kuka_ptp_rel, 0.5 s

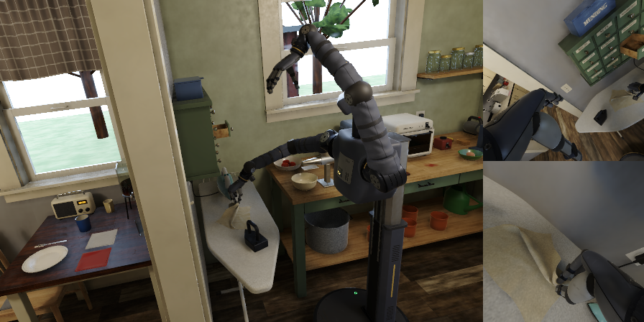R joints 41 67 -53 91 60 -47 21, 572 -414 930, 0 0 -100, 100 8 0, 0, tips 14 35 125, 19 47 124, 7 45 62, -10 43 56, -22 42 51. L joints 163 -6 -100 38 124 -109 48, 370 -50 1605, 0 0 -100, -100 0 0, 96, tips 15 12 123, 21 -106 124, 4 -106 125, -13 -107 122, -28 -104 102. Torso joints 775. Camera 763 1162 1794, -14 -92 -36, -98 19 -10

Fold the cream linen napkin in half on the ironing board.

R: PTP_REL {A1 -1.30, A2 1.06, A3 -3.47, A4 0.18, A5 -0.12, A6 5.02, A7 -0.37}
L: PTP_REL {A1 0.03, A2 -0.12, A3 -0.01, A4 -0.31, A5 -0.02, A6 -0.13, A7 -0.16}
